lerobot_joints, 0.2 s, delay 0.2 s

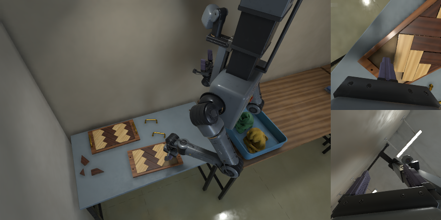R joints -35 7 0 138 -2 66 -1, 267 -229 557, 17 13 98, -8 99 -12, 94. L joints -44 -2 3 127 -7 -83 -84, 184 249 50, 0 0 -100, 100 4 0, 0. Torso joints 513. Camera -140 854 1305, 36 -56 -75, -82 -57 4
{"right_j1.pos": -34.5, "right_j2.pos": 7.4, "right_j3.pos": 0.5, "right_j4.pos": 138.3, "right_j5.pos": -2.1, "right_j6.pos": 66.3, "right_j7.pos": -1.2, "right_grip.pos": 100, "left_j1.pos": -43.7, "left_j2.pos": -1.9, "left_j3.pos": 3.0, "left_j4.pos": 127.5, "left_j5.pos": -7.0, "left_j6.pos": -83.4, "left_j7.pos": -84.1, "left_grip.pos": 0, "t1.pos": 512.8}

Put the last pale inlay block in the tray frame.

{"right_j1.pos": -34.5, "right_j2.pos": 7.4, "right_j3.pos": 0.5, "right_j4.pos": 138.3, "right_j5.pos": -2.1, "right_j6.pos": 66.2, "right_j7.pos": -1.2, "right_grip.pos": 100, "left_j1.pos": -42.1, "left_j2.pos": 11.2, "left_j3.pos": -10.5, "left_j4.pos": 127.8, "left_j5.pos": -9.7, "left_j6.pos": -84.2, "left_j7.pos": -79.5, "left_grip.pos": 48, "t1.pos": 512.7}
